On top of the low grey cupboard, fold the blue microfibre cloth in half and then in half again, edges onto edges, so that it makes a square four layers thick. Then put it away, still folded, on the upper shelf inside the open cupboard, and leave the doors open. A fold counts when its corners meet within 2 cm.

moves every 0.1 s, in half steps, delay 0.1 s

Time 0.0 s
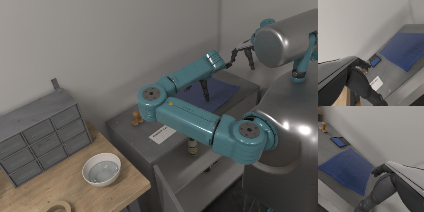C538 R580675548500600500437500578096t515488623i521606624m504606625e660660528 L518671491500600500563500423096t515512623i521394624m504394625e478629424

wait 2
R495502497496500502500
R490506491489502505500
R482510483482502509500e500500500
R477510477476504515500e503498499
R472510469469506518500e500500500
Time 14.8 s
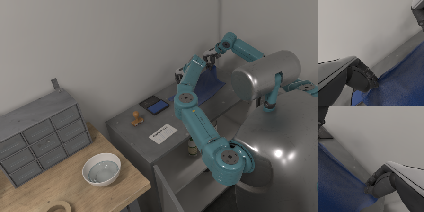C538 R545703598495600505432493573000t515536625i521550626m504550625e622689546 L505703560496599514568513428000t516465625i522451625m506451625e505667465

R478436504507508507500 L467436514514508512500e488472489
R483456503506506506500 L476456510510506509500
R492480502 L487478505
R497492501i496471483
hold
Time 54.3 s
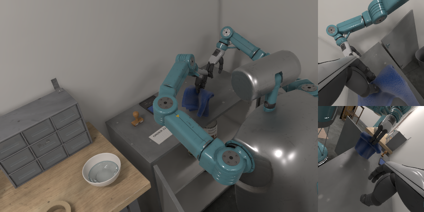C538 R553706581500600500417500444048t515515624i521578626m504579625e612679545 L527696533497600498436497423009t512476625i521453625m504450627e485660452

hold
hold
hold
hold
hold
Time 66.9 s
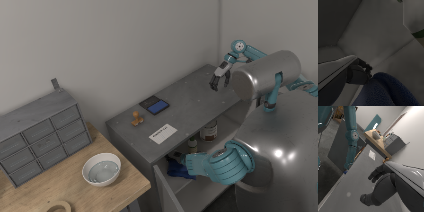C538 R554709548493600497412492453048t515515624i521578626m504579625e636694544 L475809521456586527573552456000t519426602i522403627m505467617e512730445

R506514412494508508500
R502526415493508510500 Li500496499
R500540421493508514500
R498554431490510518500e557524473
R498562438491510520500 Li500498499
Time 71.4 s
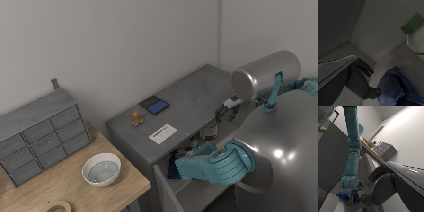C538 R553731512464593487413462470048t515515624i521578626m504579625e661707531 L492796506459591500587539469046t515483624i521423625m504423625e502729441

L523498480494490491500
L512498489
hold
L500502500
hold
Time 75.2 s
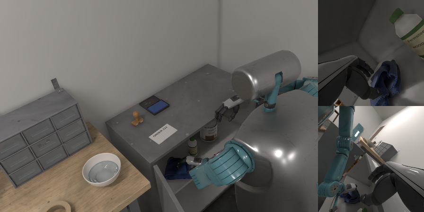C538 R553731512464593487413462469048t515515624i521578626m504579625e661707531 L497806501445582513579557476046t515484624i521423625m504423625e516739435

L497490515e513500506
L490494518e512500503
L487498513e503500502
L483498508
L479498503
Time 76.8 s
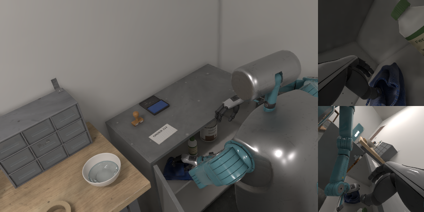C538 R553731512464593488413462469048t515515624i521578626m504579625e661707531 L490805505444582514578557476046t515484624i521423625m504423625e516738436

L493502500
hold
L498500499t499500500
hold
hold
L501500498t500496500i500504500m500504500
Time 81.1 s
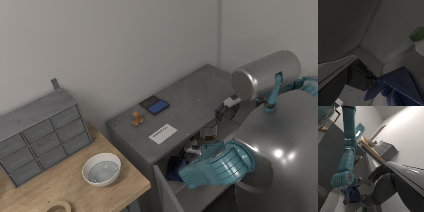C538 R554730513466593488412464468048t515515624i521578626m504579625e661706531 L496786502447585502581551473000t515461625i521450625m504452625e505736435

R518458531501486484500 L558460481490500479500e520520482
R518458534500488483500 L559460480494506477500e536538461
R517460536500494483500 L554462476496510478500e537540452
R513470538498500484500 L543468479499518480500e515526460
R510478536496504488500 L536474483501522481500
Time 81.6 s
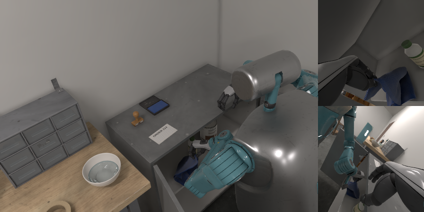C538 R559718522483597485411478459048t515515624i521578626m504579625e655701536 L513775496467594499589531465000t515461625i521450625m504453625e511742428

R508482534493506488500 L530478484501524481500
R508482534493506488500 L532478485501526481500
R508484534495506489500 L532480485501526481500
R508484532494508491500 L529480486501524481500
R508482534494508491500 L531476487500524483500
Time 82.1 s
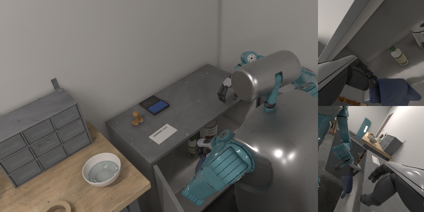C538 R562713531492598480407485465048t515515624i521578626m504579625e652698539 L523769492484599506582516445000t515461625i521450625m504453625e507744420

R507482536495508489500 L531468490501526484500
R505484535492510490500 L528454497502528487500
R505486535491512492500 L526438508506530492500t506457475e479486517
R504488534490514493500 L522422517509532497500e477478530
R500490532492514494500 L518410524512530501500e480474537
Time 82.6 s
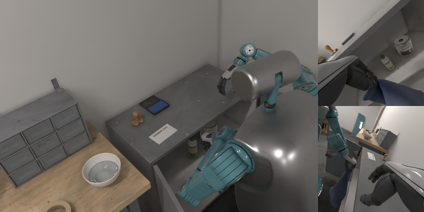C538 R564709540498596473404491475048t515515624i521578626m504579625e649696541 L531757492497599511567510426000t515461625i521450625m504453625e503743419

R499490531491516496500 L515406527515530503500e484472542
R502490530491516496500 L515406527515530503500e484472542
R500492529491514496500 L515406527516530501500m501513492e484470542
R500490529491514496500 L515406527516530501500
R500490529489516498500 L510406528516530501500e474454543
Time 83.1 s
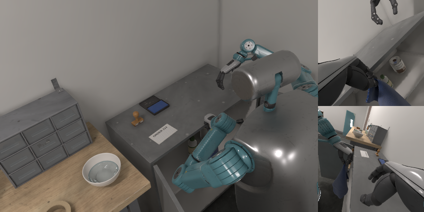C538 R564706548497594465401493489048t515515624i521578626m504579625e647694542 L535731499501597525543522413000t515461625i521450625m504453625e498735430

R500492529491516499500 L506408531516526501500e451430544
R497492527493516500500 L495410533517516504500e434412540
R493492524493518503500 L479412534520508506500e434400530
R488492521494518506500 L467418535520498509500e436396520
R487494520494518506500 L458422537521490512500e454408515
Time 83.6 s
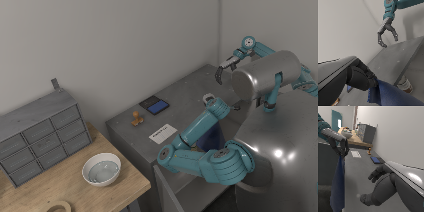C538 R563704555492591458400493504048t515515624i521578626m504579625e646693542 L534709508502592538528536411000t515461625i521450626m504453625e486715441

R488494518496518507500 L457424539523486513500e475434512
R488494518496520507500 L454424539523486513500e488452511
R488494518496520507500 L454424539522484515500e495458511
R486494517496518507500 L456426540520484513500e497458512
R489496517494518508500 L461426544517486514500
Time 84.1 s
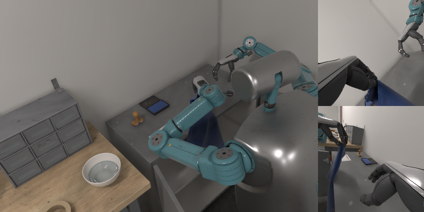C538 R559702560479588456403488522048t515515624i521578626m504579625e647694542 L522688519486583555532556424000t515461625i521450626m504453625e479697445

R490500518493518510500 L463428548514488512500
R492502519491516510500 L468428551509490508500
R496504517488516511500 L476428554504492508500
R498506518486514510500 L479430556501494506500
R499508516486514510500 L483432558499494504500e524442526
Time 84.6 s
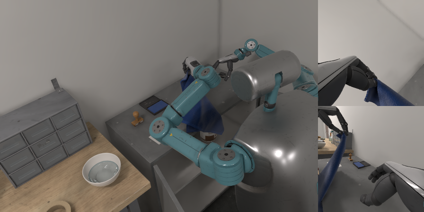C538 R556702565463581454410482540048t515515624i521578626m504579625e649696541 L512666534471575560534566433000t515461625i522450626m504453625e481685450

R497508515487514513500 L483434558
R499508516487514513500 L485436555499496502500
R500506514489512509500 L487448544499496502500
R501506510493508507500 L490462532501496503500
L494480516
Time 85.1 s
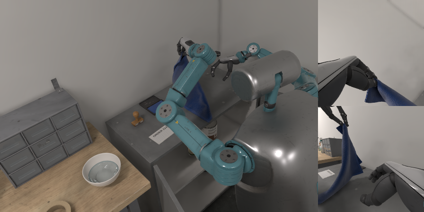C538 R555703569450571450417479552048t515515624i521578626m504579625e652699539 L507650547467575557535566433000t515461625i522450626m504453625e489670457

L499492504
L500500500
hold
hold
L500500500
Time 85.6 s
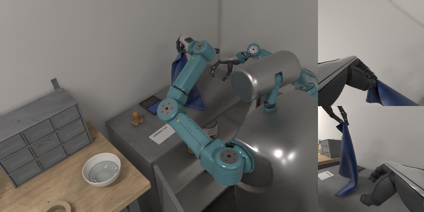C538 R555704569449570450418478553048t515515624i521578626m504579625e652699538 L507648549467575557535566434000t515461625i522450626m504453625e491668458

hold
hold
hold
hold
hold
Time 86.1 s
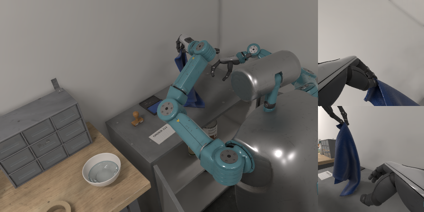C538 R555704569449570450418478553048t515515624i521578626m504579625e652699538 L507648549467575557535566434000t515461625i522450626m504453625e491668458

hold
hold
hold
hold
hold
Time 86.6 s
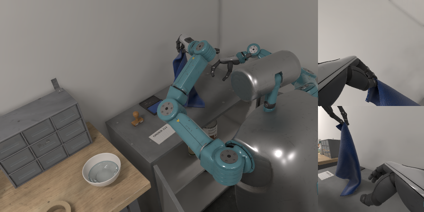C538 R555704569449570450418478553048t515515624i521578626m504579625e652699538 L507648549467575557535566434000t515461625i522450626m504453625e491668458

hold
hold
hold
hold
hold
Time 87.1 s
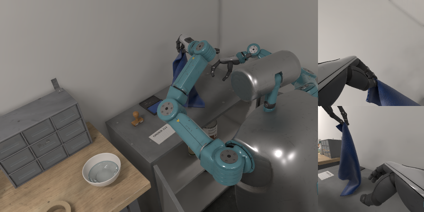C538 R555704569449570450418478553048t515515624i521578626m504579625e652699538 L507648549467575557535566434000t515461625i522450626m504453625e491668458

hold
hold
hold
hold
hold
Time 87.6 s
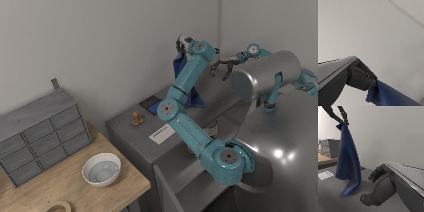C538 R555704569449570450418478553048t515515624i521578626m504579625e652699538 L507648549467575557535566434000t515461625i522450626m504453625e491668458

hold
hold
hold
hold
hold
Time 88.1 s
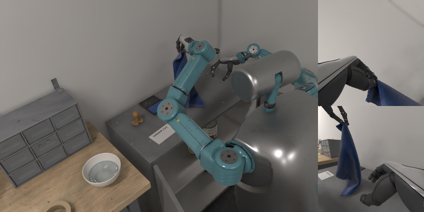C538 R555704569449570450418478553048t515515624i521578626m504579625e652699538 L507648549467575557535566434000t515461625i522450626m504453625e491668458

hold
hold
hold
hold
hold
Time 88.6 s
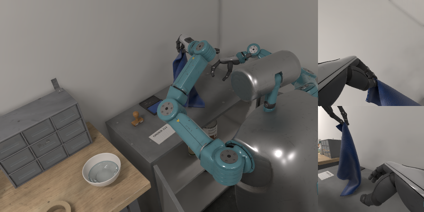C538 R555704569449570450418478553048t515515624i521578626m504579625e652699538 L507648549467575557535566434000t515461625i522450626m504453625e491668458

hold
hold
hold
hold
hold
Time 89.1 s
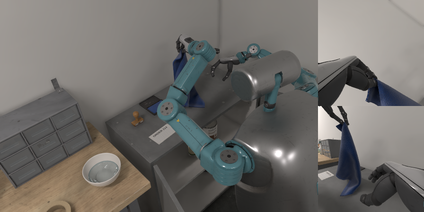C538 R555704569449570450418478553048t515515624i521578626m504579625e652699538 L507648549467575557535566434000t515461625i522450626m504453625e491668458

hold
hold
hold
hold
R491504492505506496500t500504500i500496500m500496500
R483510482509512490500t501509499i500493499m500497499e516484498
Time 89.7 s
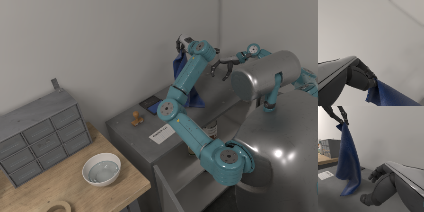C538 R555704569449570450418478553048t515515624i521578626m504579625e652699538 L507648549467575557535566434000t515461625i522450626m504453625e491668458

R477516473514516483500t500501500i500498500m500498500
R475518469516518480500t500506499i500495499m500497499
R473520465515518478500t501517497i500488498m500493499
R471520464515518478500t500502500i500498500m500499500
R470520465516518477500t500495501i500504501m500501501
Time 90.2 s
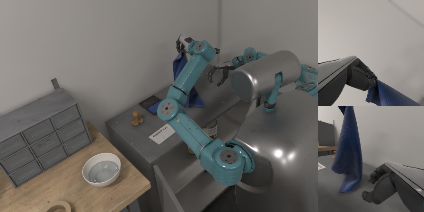C538 R549709561456584468424484563026t516528623i521567624m504572624e654695539 L507648549467575557535566434000t515461625i522450626m504453625e491668458

R469520467516518477500
R469520467514518476500
R469520467514518476500
R468520469514516476500
R466520472511514476500
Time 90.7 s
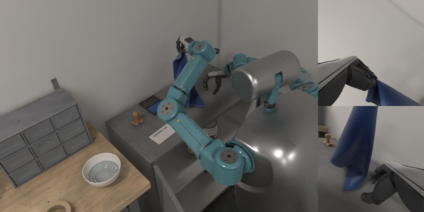C538 R541715553472595486432491573040t515519624i521574626m504574625e642696542 L507648549467575557535566434000t515461625i522450626m504453625e491668458

R462518477510512478500
R462518482509510480500
R462518482509510480500
R463520483509510480500
R467518485507508483500e436488495
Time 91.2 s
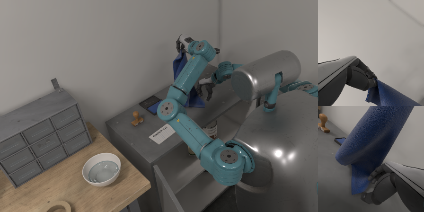C538 R532720548491600497440497580040t515519624i521574626m504574625e621696544 L507648549467575557535566434000t515461625i522450626m504453625e491668458

R473512489505506486500
R486506493503504492500
hold
hold
hold
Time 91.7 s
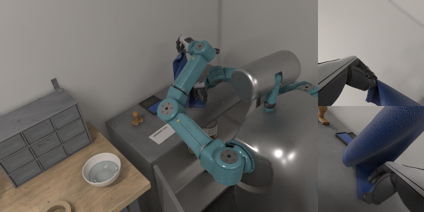C538 R527723546500600500443500582040t515519624i521574626m504574625e610694543 L507648549467575557535566434000t515461625i522450626m504453625e491668458

hold
hold
R493510503500498500500
R486524507500496500500
R486530507500496500500
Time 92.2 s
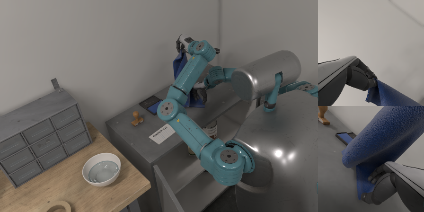C538 R526724546500600500442500581040t515519624i521574626m504574625e610695543 L507648549467575557535566434000t515461625i522450626m504453625e491668458

R493526503
R499518502
R500512500
hold
Ri500501500
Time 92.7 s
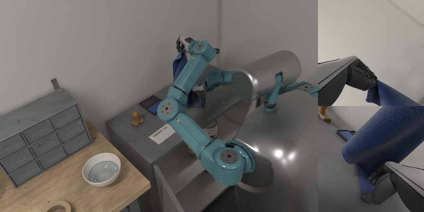C538 R525728547499600500441499581040t515519624i521573626m504574625e610697542 L507648548467575557535566434000t515461625i522450626m504453625e491668458

Rt500501500
Rm500501500
hold
Ri501502500m500502501
hold
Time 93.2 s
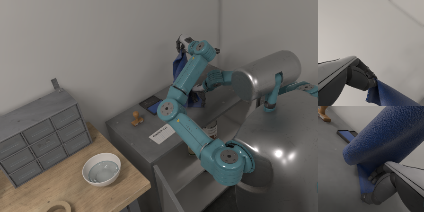C538 R525728547499600500441499581040t515519624i521574625m504574625e610697542 L507648548467575557535566434000t515461625i522450626m504453625e491668458

Rt500504500i500496500m500498501
Rt500505500m500496500
R501506498i500495500m500495500
Rt500504500i500495500m500495500
Rt500504500i500495500m500496500
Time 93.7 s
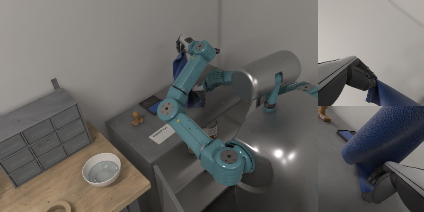C538 R525728547499600500441499581033t515523624i521570625m504570625e610697542 L507648549467575557535566434000t515461625i522450626m504453625e491668458

R500508500t500504500i500495500m500496500
Rt500504500i500494500m500496500
Rt500504500i500494500m500496501
Rt500504500i500494500m500496501
Rt500505500i500494500m500496501
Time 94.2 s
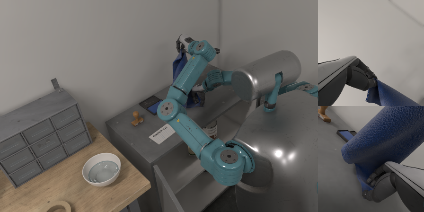C538 R525728547499600500441499581023t515526624i521563626m504565625e610697542 L507648548467575557535566434000t515461625i522450626m504453625e491668458

R501506498t500505500i500494500m500495500
Rt500505500i500494500m500495500
R501508498t500505500i500493500m500495500
Rt500505500i500493499m500495500
Rt500505500i500493499m500495500
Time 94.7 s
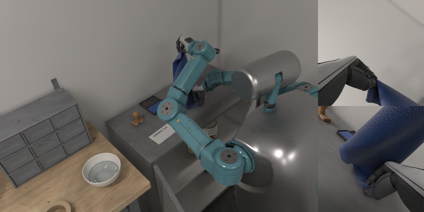C538 R525728547499600500441499581007t515533625i521554626m504556625e610697542 L507648549467575557535566434000t515461625i522450626m504453625e491668458

Rt500506500i500493498m500495500
Rt500505499m500495500
Rt500502499i500497499m500495500
Rm500494500
R501506498t501514496i498492497m500497498
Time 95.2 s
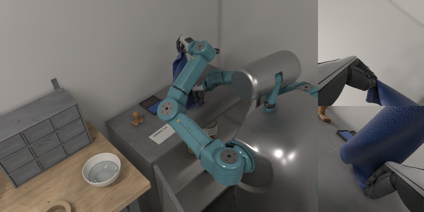C538 R525728547499600500441499581003t515533625i522551626m504551626e610697542 L507648549467575557535566434000t515461625i522450626m504453625e491668458

Rt503530488i497482492m501493495
R501508498t505543478i496473485m501489492
Rt506544476i497471484m501487492
Ri496472484
hold
R503506499t506543476i496471483
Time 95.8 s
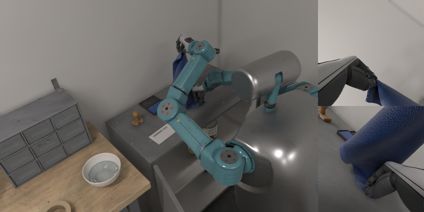C538 R525728547499600500441499581000t515536625i521551626m504550625e610697542 L507648548467575557535566434000t515461625i522450626m504453625e491668458

Rm502486492
hold
hold
hold
R509490504501500498500 L499498497
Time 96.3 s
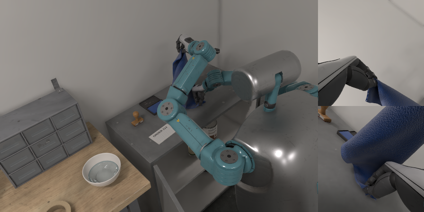C538 R525728547499600500441499581000t515536625i522550626m503550625e610697542 L507648549467575557535566434000t515461625i522450626m504453625e491668458

R519474511 L499496494498500499500
R535464523501498503500 L498498489
R551464535499496504500i496471484 L497504483498500499500
R562466540498496506500 L496510481497500498500
R566468545498496506500 L495510479
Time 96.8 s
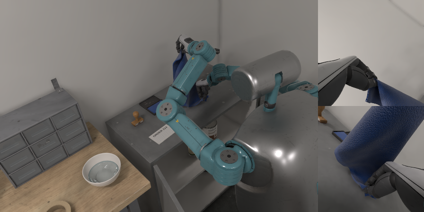C538 R532722552498600501440498580000t515537625i522550626m503550625e618695544 L507648546467576557536565433000t515461625i522450626m504453625e490668457

R569466544500496507500 L496510478498498499500
R569462544500496507500e580476499 L495512475498498499500
R565454539498496506500 L499514473498500499500
R562446537501498506500 L498514470
R556440531501500506500 L501514467499500497500e480508484
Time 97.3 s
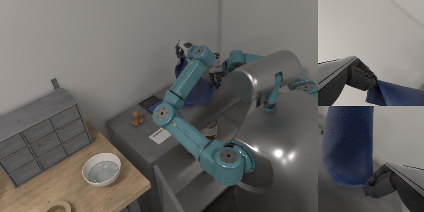C538 R550711563491600500437495577000t515536625i521550626m503550625e639690544 L506651540468577555537564432000t515461625i522450626m504453625e486671455

R553432526501502506500 L503514466501502496500e474500478
R549426521504504505500 L503516463e470494473
R547424517505504503500 L503516463501502498500e471490471
R542422514507502504500 L506514463499502497500e473488472
R537422510511502505500 L507514464498502496500e480492479
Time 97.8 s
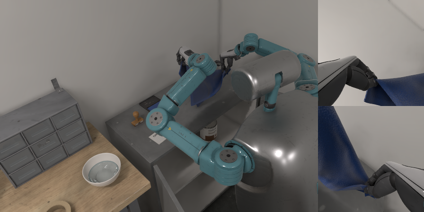C538 R564693570486599503438489578000t515537625i521550626m503550625e650682543 L506655530471577557537564432000t515461625i522450626m504453625e479671448

R530422506514502505500 L508514467495502497500
R523422501517500504500 L511512469
R519422496518500505500 L512512467494500498500
R518426495518500505500 L513512470492500497500
R513440495515500503500 L510510475494500498500
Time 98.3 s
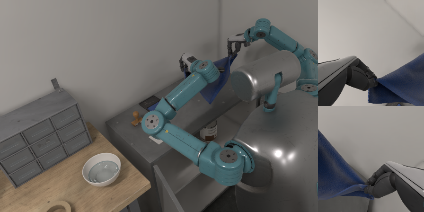C538 R572671571482597516440476576000t515537625i521550626m503550625e652676542 L509659521473579555538561430000t515461625i522450626m504453625e476671445

R509454497513500502500 L507506483496500499500
R504476498 L504504491
L502500497498500499500
L500500500
hold
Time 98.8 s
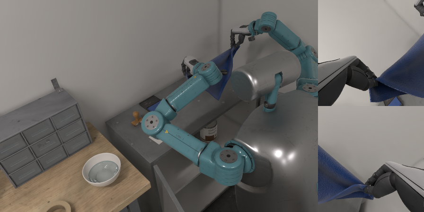C538 R574661571480595525440468573000t515537625i521550626m503550625e652673542 L511661517474582552538558428000t515461625i522450626m504453625e476671445

R500500500
hold
hold
hold
hold
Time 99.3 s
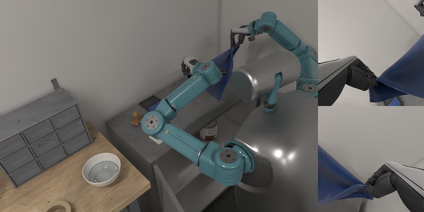C538 R574661571480595525440468574000t515537625i521550626m503550625e652673542 L511661517474582552538558428000t515461625i522450626m504453625e476671445

hold
hold
hold
hold
hold
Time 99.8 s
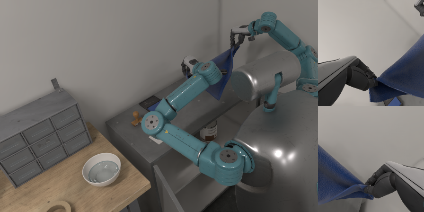C538 R574661571480595525440468574000t515537625i521550626m503550625e652673542 L511661517474582552538558428000t515461625i522450626m504453625e476671445

hold
hold
hold
hold
hold
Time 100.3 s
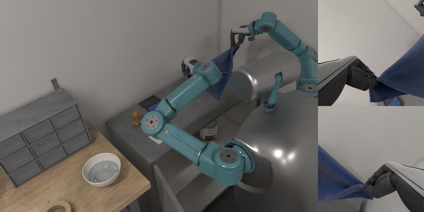C538 R574661571480595525440468574000t515537625i521550626m503550625e652673542 L511661517474582552538558428000t515461625i522450626m504453625e476671445

hold
hold
hold
hold
hold
